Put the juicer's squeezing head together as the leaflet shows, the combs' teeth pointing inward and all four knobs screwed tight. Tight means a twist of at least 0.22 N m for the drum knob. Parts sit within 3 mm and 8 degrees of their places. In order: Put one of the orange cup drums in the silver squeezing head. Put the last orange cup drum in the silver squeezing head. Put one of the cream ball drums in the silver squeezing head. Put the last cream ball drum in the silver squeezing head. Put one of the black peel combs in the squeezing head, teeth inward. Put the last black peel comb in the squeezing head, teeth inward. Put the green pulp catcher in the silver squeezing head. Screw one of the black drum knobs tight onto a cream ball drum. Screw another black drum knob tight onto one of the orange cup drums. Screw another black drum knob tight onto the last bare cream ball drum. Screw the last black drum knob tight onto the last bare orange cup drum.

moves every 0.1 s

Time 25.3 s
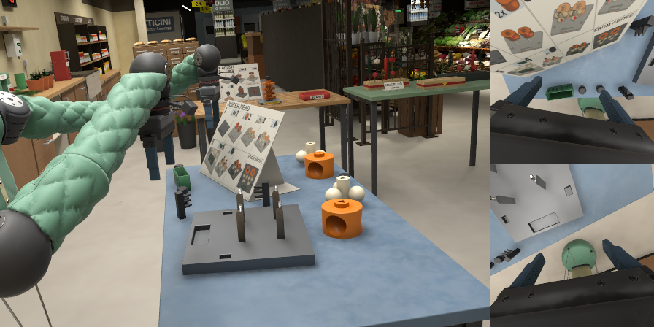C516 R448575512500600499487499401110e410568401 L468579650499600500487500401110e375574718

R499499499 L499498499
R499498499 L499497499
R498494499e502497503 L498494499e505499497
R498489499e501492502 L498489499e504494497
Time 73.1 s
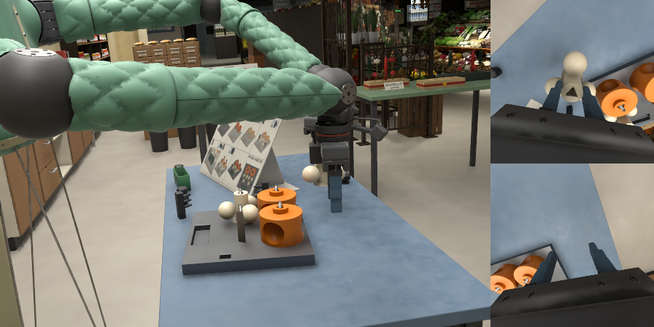C516 R537587472500600500489500401062e427515409 L547595575500600500436500423037e472481662

L465473470500507500500e503489488
L465476470500507500500e504492485
L463477469500507501500e504493484
L462480470500507501500e504494484
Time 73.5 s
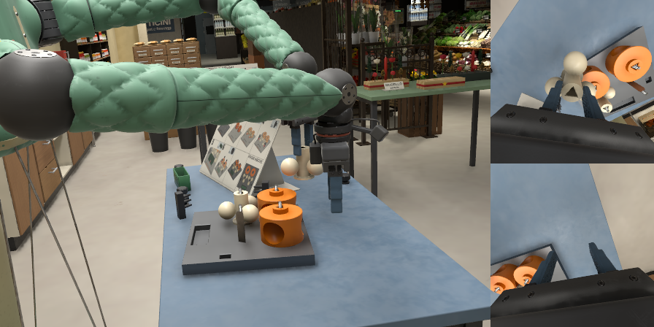C516 R537588472500600500489500401062e427515409 L531584559500600500427500431037e473473660

L461485468500508500500e505497481
L460492467500508500500e506501478
L460496467500508500500e507503474
L460496466500508500500e507504472
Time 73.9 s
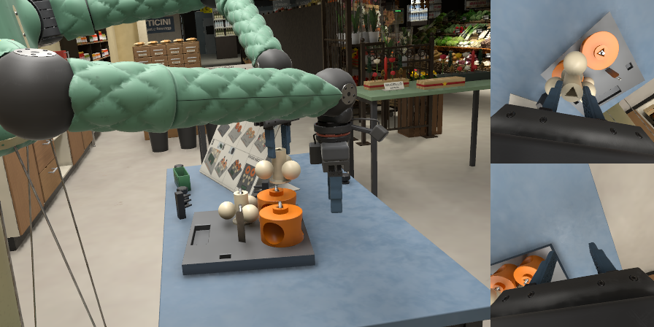C516 R537588472500600500489500401062e427515409 L514581544500600501420500441037e474469653

L460496466500508500500e507505470
L460497467500508500500e506503471
L464498470499508500500e506506471
L471499476499506501500e505509474
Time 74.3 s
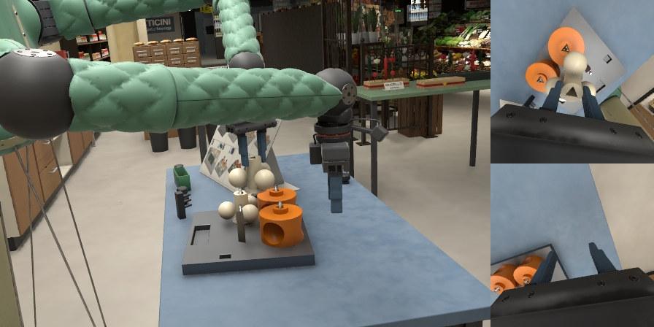C516 R537588472500600500489500401062e427515409 L498581529500600500413500451037e476468642

L477499482500504501500e504508478
L482499486500504500500e503507482
L486498490
L490498494500502500500
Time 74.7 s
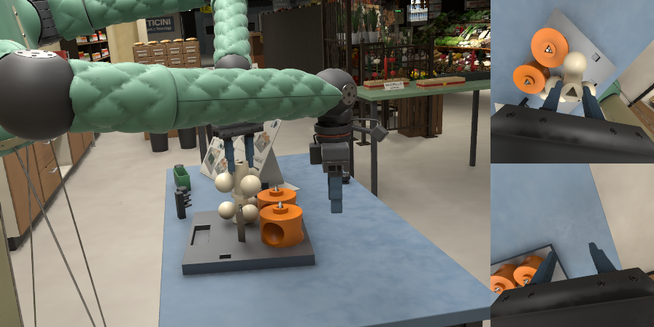C516 R537588472500600500489500401062e427515409 L491581523500600501411500455037e477468636

L493497497
L495498499
L497500500
L499502501
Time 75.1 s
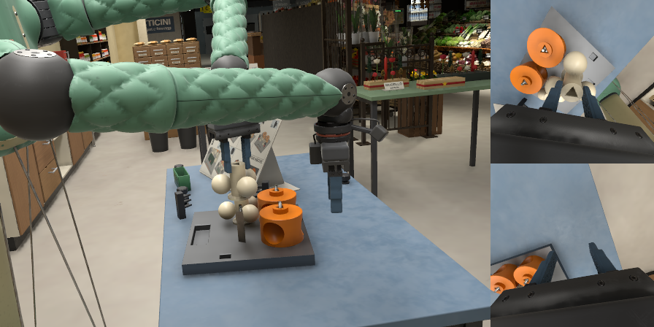C516 R537588472500600500489500401062e427515409 L490582522500600501410500456037e478468634

L500502501
L500501501
L499500501
hold
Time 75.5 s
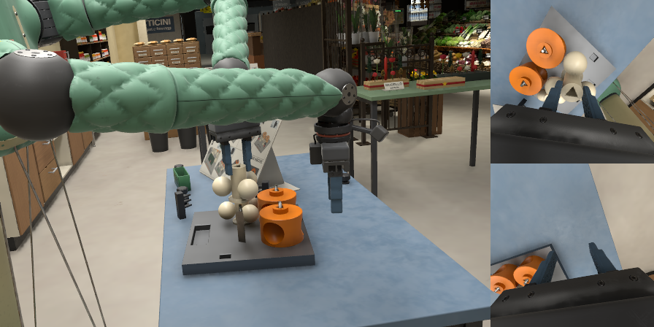C516 R537588472500600500489500401062e427515409 L490583521500600501410500456037e478469634

hold
hold
L498502501
L498506501
L498508502
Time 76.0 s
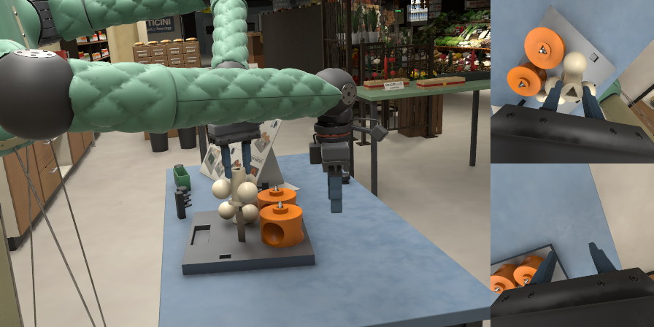C516 R537588472500600500489500401062e427515409 L490585521500600501410500456037e478471634

L498507502
L499507501e502511493
L499508501e502511493
L499509501e502512493
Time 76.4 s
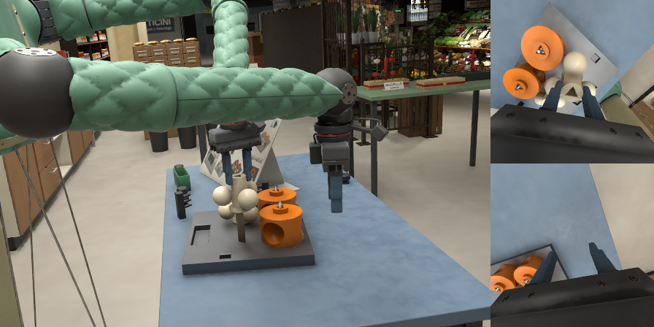C516 R537588472500600500489500401062e427515409 L490590522499600501410500456037e478473633

L498511501e502515493
Re506507508 L499511500e501515494
L499514501e501516495
L499516501e502518494
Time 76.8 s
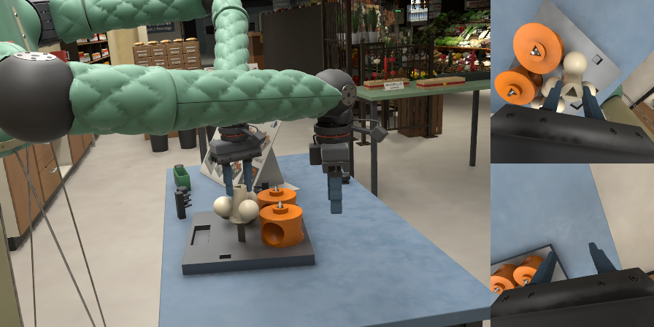C516 R537588472500600500489500401062e427516409 L489596521499600501410500456037e479477631

L500517501e502520492
L499519502e501519492
Re506508508 L498521502499500499500e501521493
L499515501e501518494
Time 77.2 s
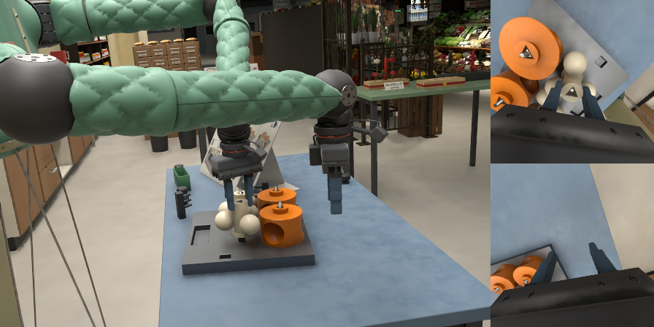C516 R537587472500600500489500401062e427516409 L490605521500600500410500456037e479483630

L499513501e501516492
L498512501e501516493
L499505500e501510494
L499503501
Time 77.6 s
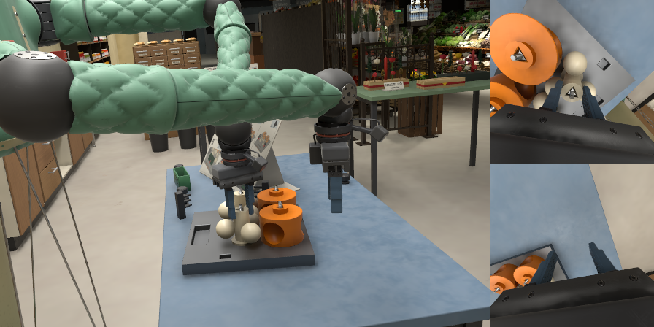C516 R537588472500600500489500401062e427516409 L490610521500600500410500456037e479486628

L499501501
hold
hold
L499501501500500500525
hold
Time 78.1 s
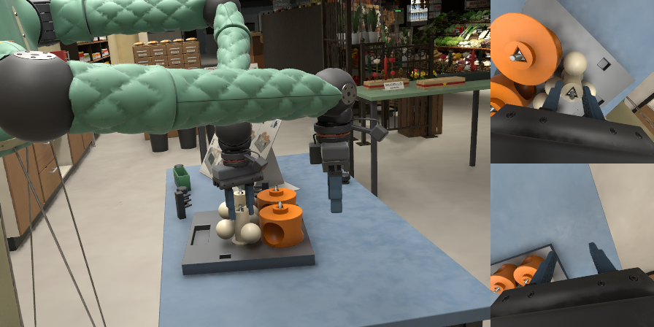C516 R537588472500600500489500401062e427516409 L490610521500600500410500456037e479486628

hold
hold
L498496501
L498485502
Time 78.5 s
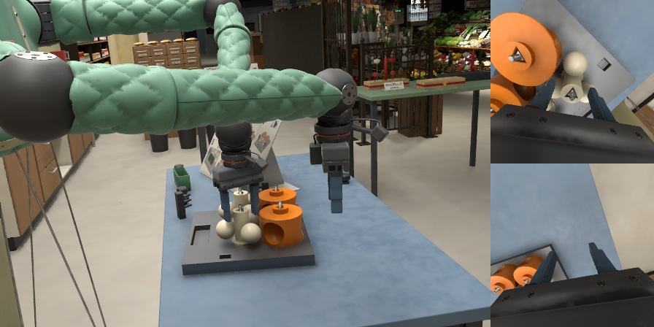C516 R537588472500600500489500401062e427516409 L490611521500600500410500456062e479486628

L496474505500497500500
L486475519500487500500e499488517
Re506503508 L476483535500478500500e498489529
L471492544500473500500e495494536
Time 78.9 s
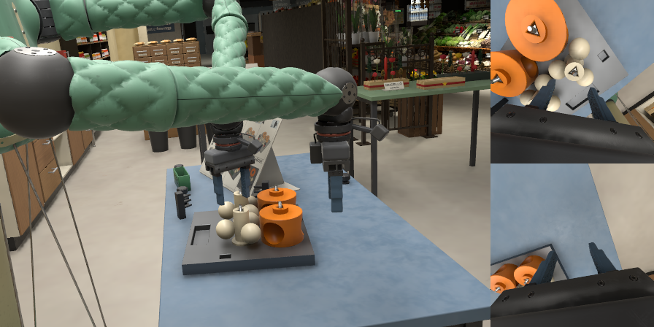C516 R538587472500600500489500401062e427514409 L484601529500600500420500440062e478479637

L470499545500472500500e495502536
L470497544500471500500e494500536
L469499543500472501500e492504537
L468503544500472501500e490511539
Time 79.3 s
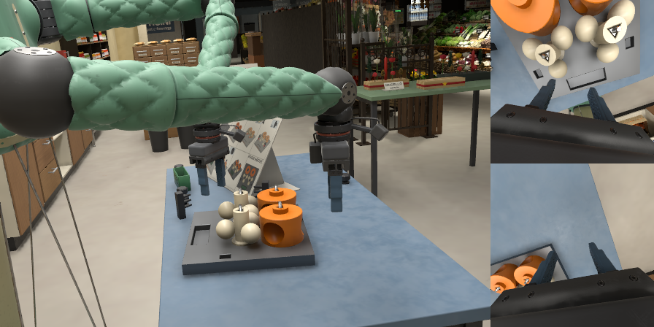C516 R537588472500600500489500401062e427515409 L470601548500600500452500412062e475478654

L468500544500471500500e488510541
L469499543500471500500e487509541
L468503543500471501500e485515541
L470502542500472501500e479529551
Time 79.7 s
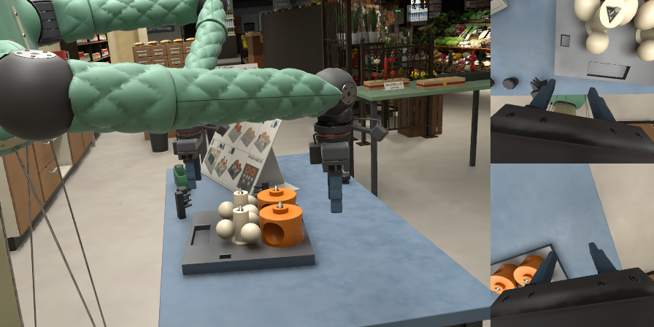C516 R537587472500600500489500401062e427515409 L457602567500600499495499400062e468481674

L469503543500472500500e474533553
L474502538500476500500
L480500528500482500500
L485501519501487500500
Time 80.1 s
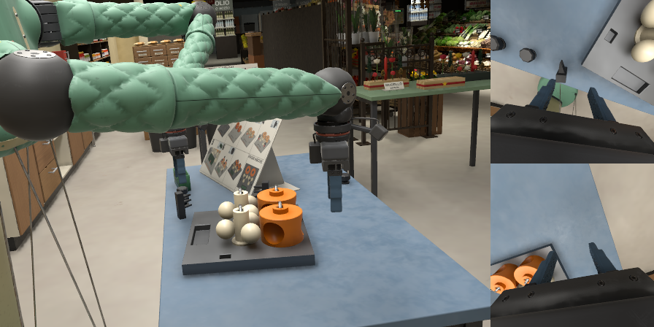C516 R537587473500600499489499401062e427516409 L445603583500600499531499405062e457491694

L491501511501492500500
L495500506500495501500
L498500504
hold
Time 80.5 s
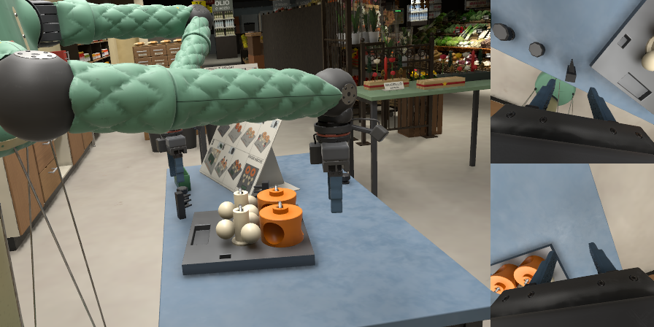C516 R537588472500600500489500401062e427516409 L443604586500600499539499408062e454493698

hold
hold
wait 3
L498499499
L498499498
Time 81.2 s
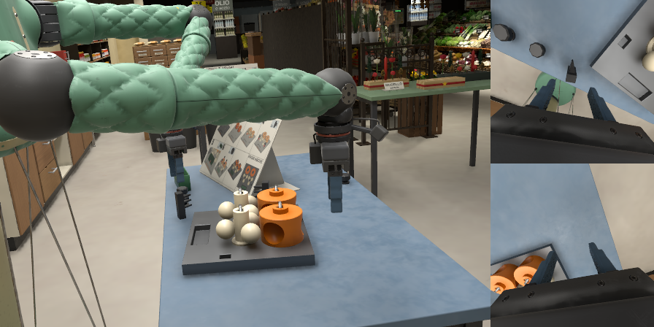C516 R537588472500600500489500401062e427516409 L443604586499600499539499408062e454493698

hold
L499499500
hold
hold
L499507501500499499500
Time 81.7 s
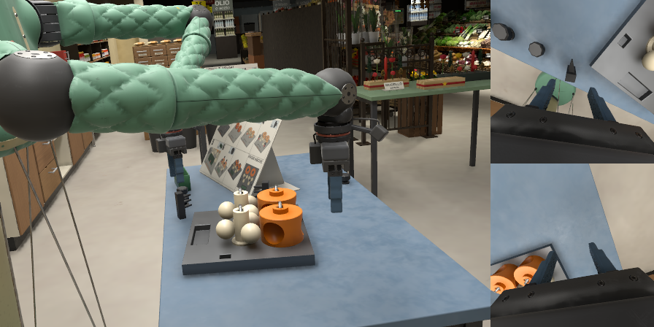C516 R537587472500600500489500401062e427516409 L443604586500600499539499408062e454493698

L499516502501498499500
L500523503501498500500e504512494
L500527503500498500500e503514494
L500526501
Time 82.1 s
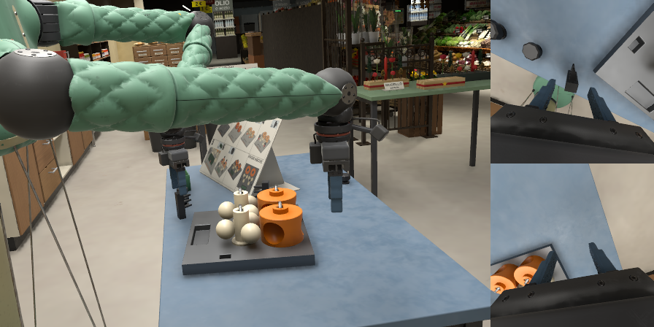C516 R537588472500600500489500401062e427515409 L443615587500600500542500409062e455498696

L500522500e499522498
L500514500e496521502
L498509500e496517503
L498503500e498509501
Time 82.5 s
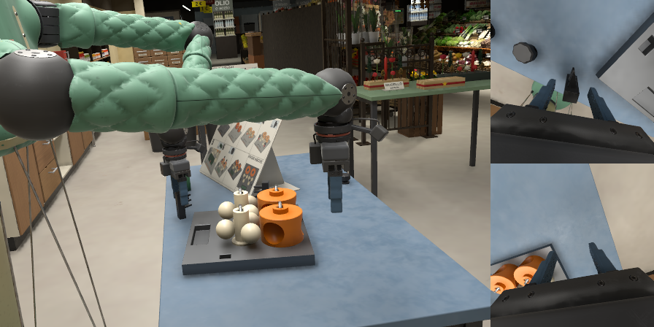C516 R537587472500600499489500401062e427516409 L443621587500600500542500409062e453507697

hold
hold
hold
L499499499500500500460
L499499500500500500460
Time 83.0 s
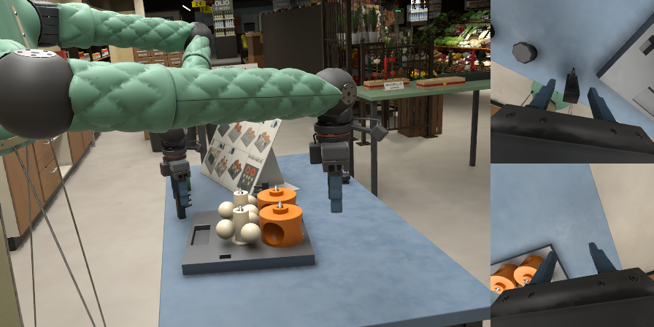C516 R537588472500600500489500401062e427516409 L443622587500600500542500409062e453508697

L499499500500500500460
L499499500500500500460
L499499500500500500469
hold
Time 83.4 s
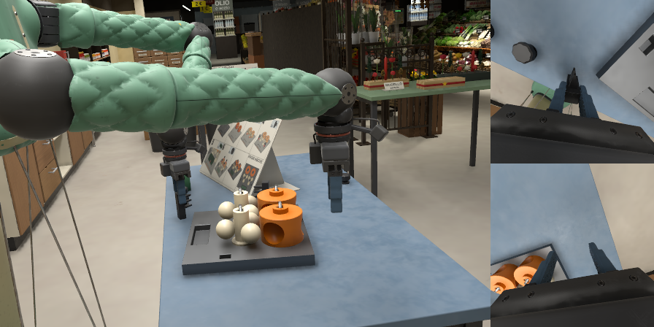C516 R537588472500600500489500401062e427516409 L443622587500600500542500409024e453508697

hold
hold
L500492499500503500500
L503480498500507500500
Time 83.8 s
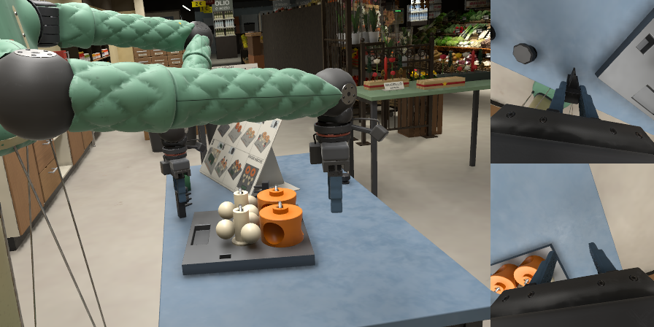C516 R537588472500600500489500401062e427516409 L444620587500600500540500408023e453507697

L510473496500518500500
L518472492500532500500e513467487
L523478488500541500500e517465480
L525484486500543500500e517470475
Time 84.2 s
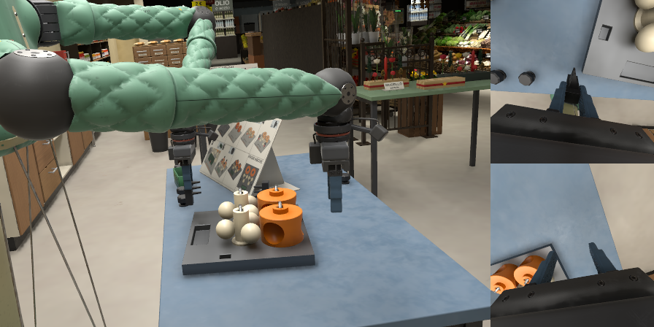C516 R537588472500600499489499401062e427516409 L453609583500600499490499401023e457494694

L526489486501544500500e512487482
L525492486501544500500e509499484
L524493487500544500500e510493484
L525493488499544499500e512486480
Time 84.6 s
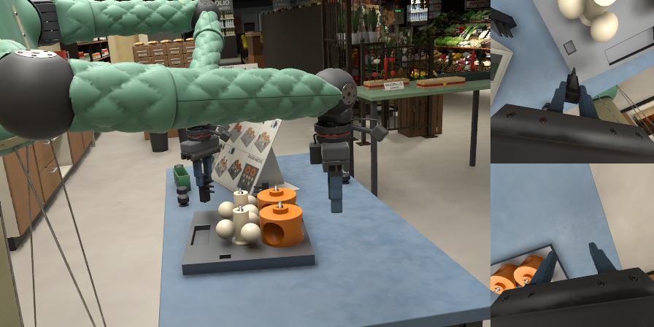C516 R537588472500600500489500401062e427516409 L465606576499600500430500429023e461489687

Re507502508 L526492488500544499500e512484478
L526492487500544500500e512483476
L522497489500539500500
L519502492500531499500
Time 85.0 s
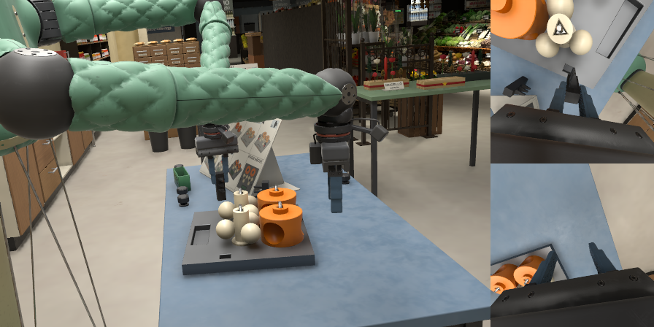C516 R537588472500600500489500401062e427515409 L476605571500600500401500483023e466481679

L512507496500521499500e504516491
L505509498500512500500e502524498
L499509500500505500500e501520498
L498507501e501513498
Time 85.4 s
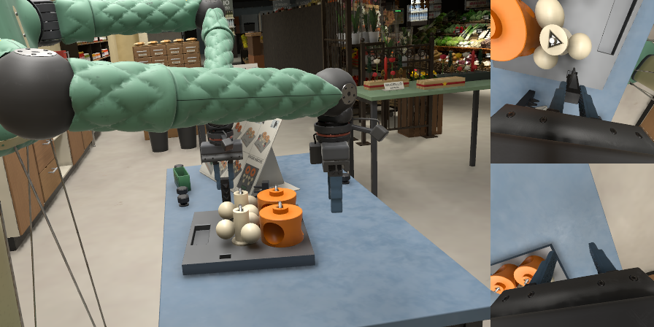C516 R537587472500600500489500401062e427515409 L478608570500600500400500499023e466487678

L498506501e502510495
L499504500
L499502500
hold
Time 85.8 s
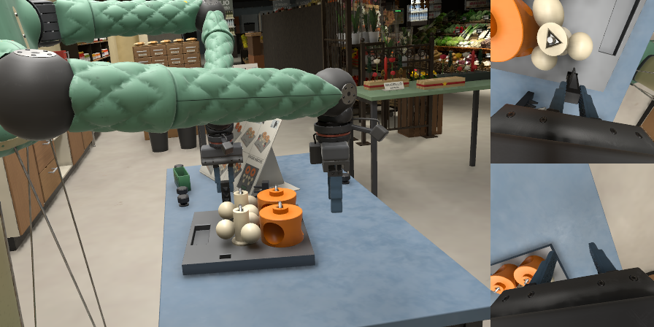C516 R537587472500600500489500401062e427515409 L478611570500600500400500499023e466489677

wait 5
L499499501
hold
hold
L499502501500501500500
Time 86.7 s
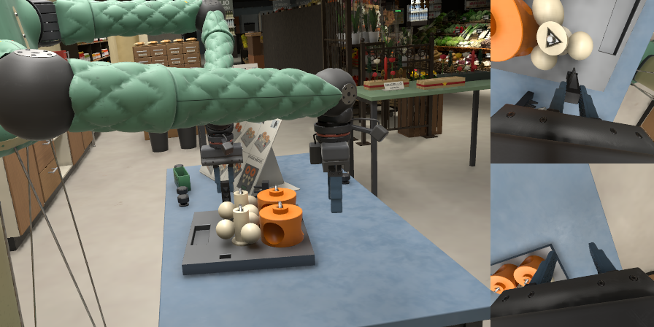C516 R537588472500600500489500401062e427515409 L478611570500600500400500499023e466489678

L499505501
L500505501
L500504501
L499504500
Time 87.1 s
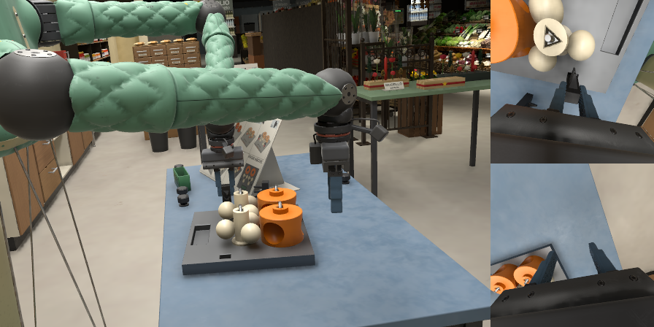C516 R537588472500600500489500401062e427515409 L478614570500600500400500500023e466490677

L499505500
L499505501
L499507501
L499507501
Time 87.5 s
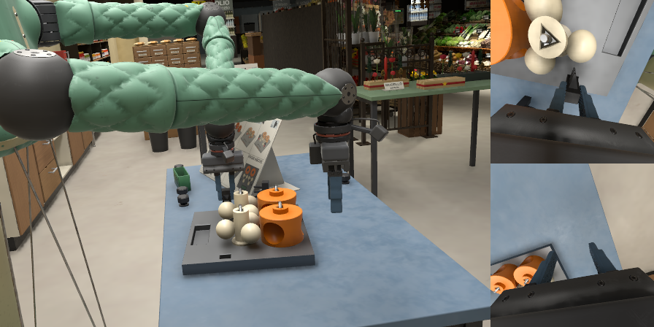C516 R537588472500600500489500401062e427515409 L478617570500600500400500500023e467493677

L499505501
L499503501
L499502501
hold
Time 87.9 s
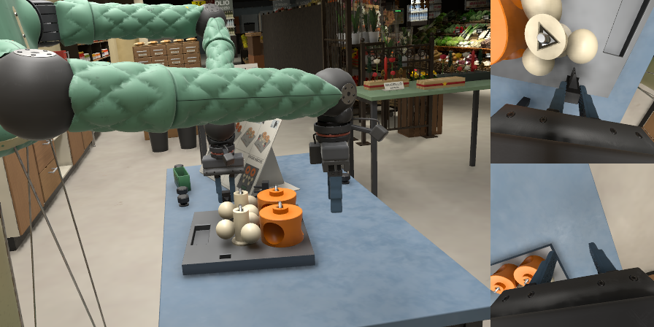C516 R537587472500600500489500401062e427515409 L478618570500600500400500500023e467494676

hold
hold
R499499501500500500477 L499502501500500500539
hold
hold
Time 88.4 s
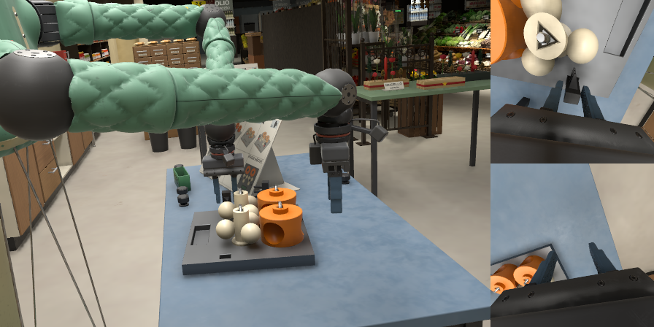C516 R537588472500600500489500401061e427516409 L478619570499600500400499500046e467494676

hold
hold
hold
R497498507 L498491501
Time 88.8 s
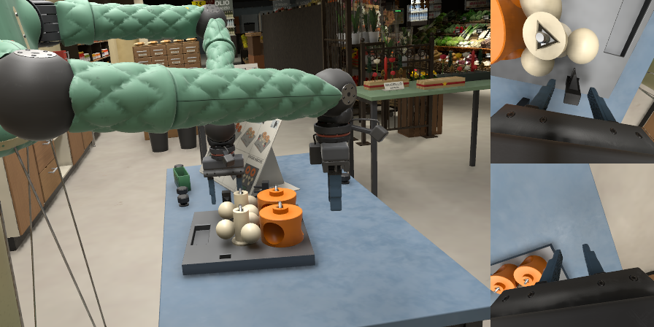C516 R537588472500600500489500401039e427515409 L478619570500600500400500500062e467494676

R495499520 L499478501e500490501
R493501534 L496470508500499500500e497482508
R490502544 L490471521500498500500
R488503551 L483478535500497500500
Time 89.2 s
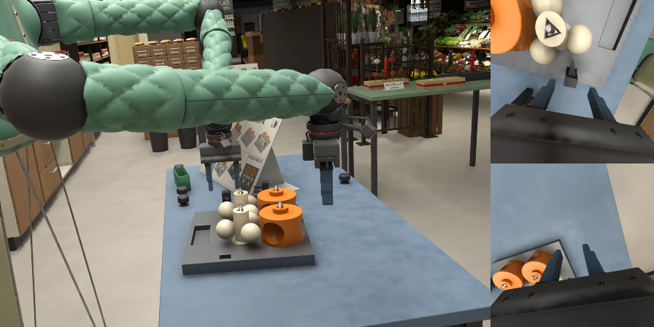C516 R534589485500600500489500401039e430517413 L476608574500600500400500498062e464487682

R488501552 L478490545500496500500
R488503553500501500500 L476499549500496500500
R488504552 L476502549500496500500e465519549
R488505551 L477502549500496500500e462518548
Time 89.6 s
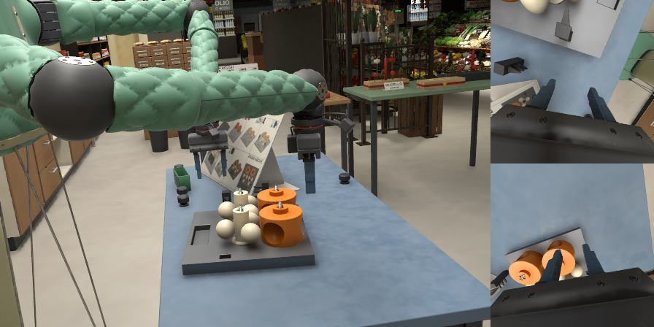C516 R530590505500600499488499401039e436520422 L468606592500600500400500493062e449489704

R488505549 L478502547500496500500e461513544
R488505549 L478501546501496500500e457516543
R487504549 L476501548501496501500e454510542
R487503549 L476502548500496500500e453504538
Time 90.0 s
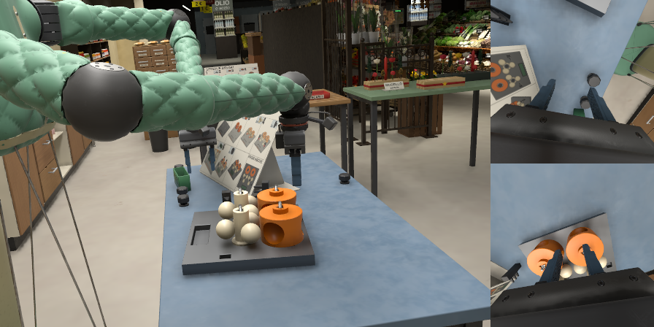C516 R524593530500600499488499401039e442523433 L457608616500600500401500486062e428494725

R487502550 L476502547500496500500e448507538
R487503550 L477503548501496500500e446508535
R488503550 L478502550501495500500
R488503549 L479502549500495500500
